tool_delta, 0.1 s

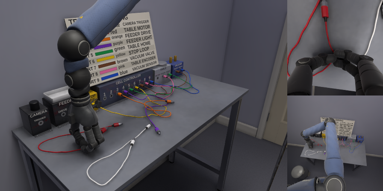R -198 497 651, 0 100 1, 80 1 -60, 0, tips 0 -8 160, 15 5 161, -15 5 161. Camera 505, 0 41 91, 100 0 0

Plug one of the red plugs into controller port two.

R500500500500500500501t500504496i500497497m500498497
